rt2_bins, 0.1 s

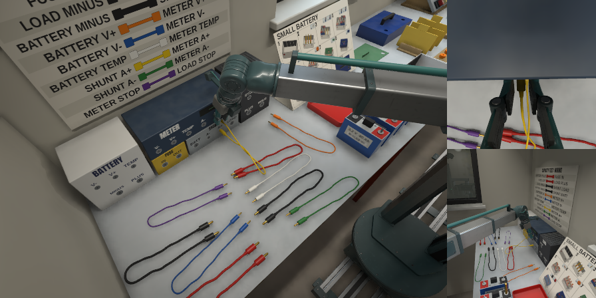R 537 -710 124, 1 -35 -94, -100 -1 -1, 21. Base. Camera 850 -234 700, -33 -51 -80, -79 61 -6

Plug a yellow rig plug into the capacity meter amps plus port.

0 128 128 129 128 128 128 190 128 128 128
